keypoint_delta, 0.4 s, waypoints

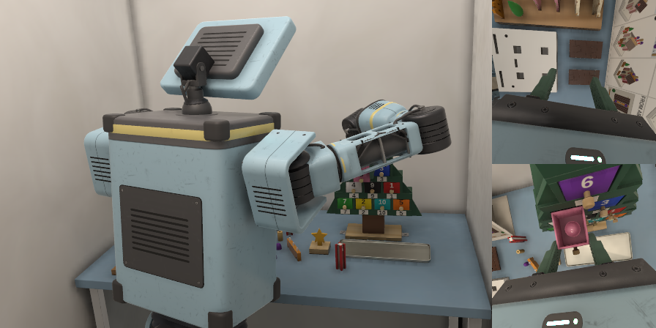R 315 526 1566, 12 88 46, 97 0 -25, 49. L -143 573 1633, -28 95 13, 44 1 90, 62. Base. Camera 765, -2 28 96, 100 8 0

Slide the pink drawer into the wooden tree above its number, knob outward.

R503500510504499500494499502 B500500500
